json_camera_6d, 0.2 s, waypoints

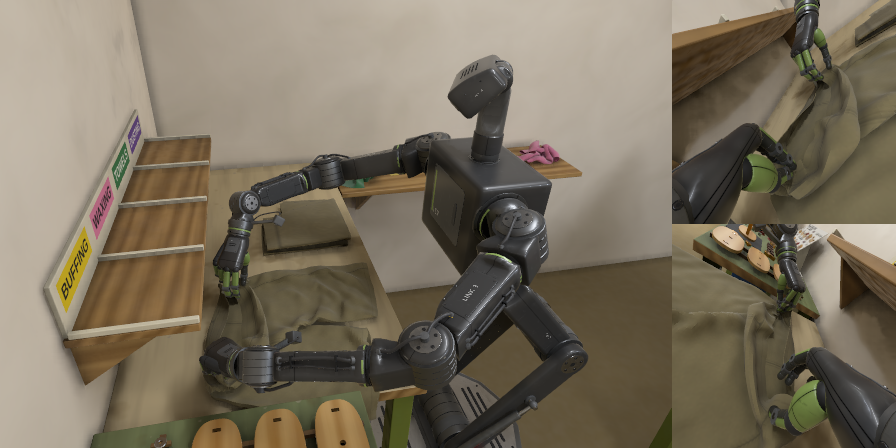R -255 167 1240, -2 88 47, -24 45 -86, 38, tips 15 20 124, 24 73 125, 6 73 125, -10 40 66, -22 39 59. L -240 322 1025, -23 70 67, 69 61 -40, 0, tips 14 -42 124, 24 -47 125, 6 -48 125, -10 -43 56, -22 -42 51. Base. Camera 844, 1 -85 -52
{"right": {"position": [-0.255, 0.167, 1.240], "rotation": [0.970, 0.135, -0.204, -0.244, 0.454, -0.857], "gripper": 0.038, "thumb": [0.015, 0.020, 0.124], "index": [0.024, 0.073, 0.125], "middle": [0.006, 0.073, 0.125], "ring": [-0.010, 0.040, 0.066], "little": [-0.022, 0.039, 0.059]}, "left": {"position": [-0.240, 0.322, 1.025], "rotation": [0.689, -0.370, 0.623, 0.687, 0.607, -0.399], "gripper": 0.000, "thumb": [0.014, -0.042, 0.124], "index": [0.024, -0.047, 0.125], "middle": [0.006, -0.048, 0.125], "ring": [-0.010, -0.043, 0.056], "little": [-0.022, -0.042, 0.051]}, "base": [0.000, 0.000, 0.000]}

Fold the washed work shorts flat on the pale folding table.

{"right": {"position": [-0.256, 0.176, 1.244], "rotation": [0.969, 0.137, -0.204, -0.245, 0.453, -0.857], "gripper": 0.037, "thumb": [0.015, 0.020, 0.124], "index": [0.024, 0.073, 0.125], "middle": [0.006, 0.073, 0.125], "ring": [-0.010, 0.040, 0.066], "little": [-0.021, 0.039, 0.059]}, "left": {"position": [-0.240, 0.322, 1.025], "rotation": [0.689, -0.370, 0.623, 0.687, 0.607, -0.399], "gripper": 0.000, "thumb": [0.021, -0.081, 0.101], "index": [0.016, -0.028, 0.115], "middle": [0.004, -0.030, 0.113], "ring": [-0.010, -0.043, 0.056], "little": [-0.021, -0.041, 0.051]}, "base": [0.000, 0.000, 0.000]}
